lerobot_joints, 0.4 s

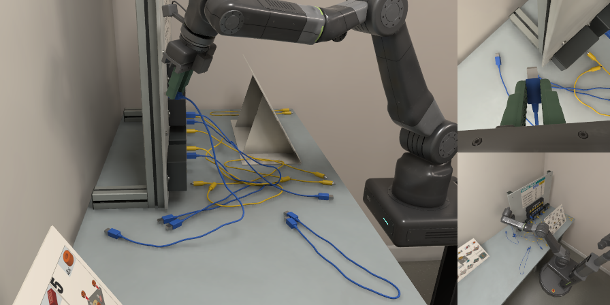R joints -23 45 36 -22 86 60, 739 129 337, 34 -26 -90, -62 -79 0, 15. Torso joints 437. Base. Camera 713 1087 613, -9 -91 -40, -100 9 2
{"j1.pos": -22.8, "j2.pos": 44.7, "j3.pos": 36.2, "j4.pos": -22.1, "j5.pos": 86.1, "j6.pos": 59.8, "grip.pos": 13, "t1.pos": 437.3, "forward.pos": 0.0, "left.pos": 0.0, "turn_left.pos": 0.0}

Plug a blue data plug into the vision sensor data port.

{"j1.pos": -21.3, "j2.pos": 32.1, "j3.pos": 41.2, "j4.pos": -18.5, "j5.pos": 90.0, "j6.pos": 46.2, "grip.pos": 0, "t1.pos": 437.3, "forward.pos": 0.2, "left.pos": -0.1, "turn_left.pos": 0.0}
